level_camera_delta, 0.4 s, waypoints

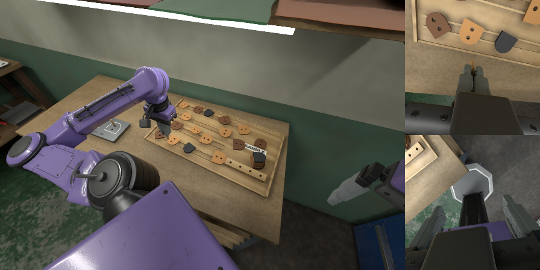R 254 269 51, 0 100 0, 64 0 -77, 94. L -138 468 399, 1 100 0, 90 -1 -43, 7. Base. Head 50 51. Camera 597, 0 78 63, 100 0 0

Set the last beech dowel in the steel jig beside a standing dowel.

R500500500500500500500 L330499563500495502493 B500500500
